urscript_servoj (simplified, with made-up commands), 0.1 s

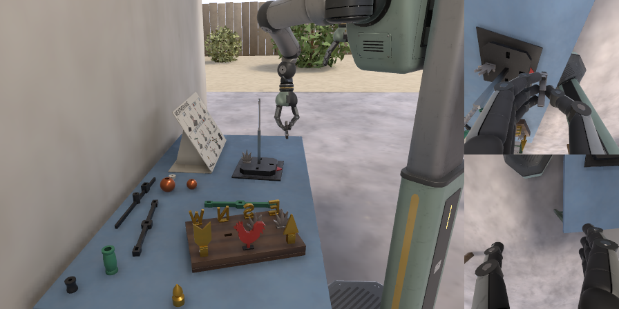R joints 133 62 -130 115 -81 17 97, 460 -373 418, 0 0 -100, 76 65 0, 126, tips 0 -75 145, 23 74 147, 0 74 147, -23 74 147. L joints 87 -11 -120 64 -70 16 -144, 493 -47 178, -13 11 -98, -64 -77 0, 4, tips 0 13 145, 23 -9 147, 0 -10 147, -23 -10 146. Torso joints 872. Base. Camera -440 1050 609, 71 -60 -36, -65 -76 -2
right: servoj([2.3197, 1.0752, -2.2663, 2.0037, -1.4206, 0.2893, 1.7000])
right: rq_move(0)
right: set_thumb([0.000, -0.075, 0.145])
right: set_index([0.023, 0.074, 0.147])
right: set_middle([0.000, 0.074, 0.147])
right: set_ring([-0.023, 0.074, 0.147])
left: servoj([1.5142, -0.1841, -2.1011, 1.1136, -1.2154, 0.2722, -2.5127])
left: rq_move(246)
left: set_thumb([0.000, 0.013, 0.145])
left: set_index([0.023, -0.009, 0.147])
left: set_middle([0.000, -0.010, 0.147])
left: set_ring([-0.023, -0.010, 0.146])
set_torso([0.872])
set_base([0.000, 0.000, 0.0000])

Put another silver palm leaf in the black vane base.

right: servoj([2.3194, 1.0739, -2.2655, 2.0045, -1.4202, 0.2901, 1.7019])
left: servoj([1.5204, -0.2248, -2.1838, 0.9739, -1.1868, 0.3500, -2.7071])
left: rq_move(255)
left: set_thumb([0.000, -0.004, 0.137])
left: set_index([0.023, -0.001, 0.143])
left: set_middle([0.000, 0.000, 0.143])
left: set_ring([-0.023, -0.002, 0.143])
